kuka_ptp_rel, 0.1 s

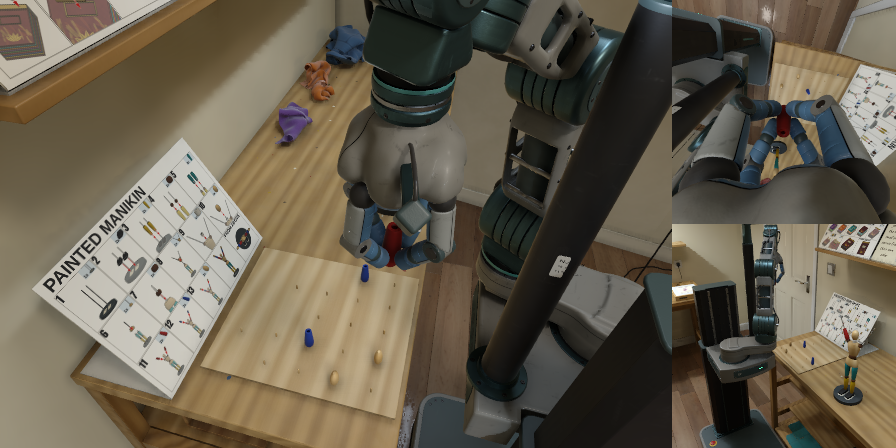R joints -70 -74 6 62 -5 114 92, -130 338 439, 5 1 -100, 54 84 3, 17, tips 0 -18 157, 17 0 158, 0 18 157, -18 0 157. Torso joints 591. Base. Camera -446 306 758, 70 20 -68, 28 -96 0

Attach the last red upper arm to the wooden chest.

GRIP(1.5)
SET_base({forward 5.1, left 0.0, turn_left 0.02})
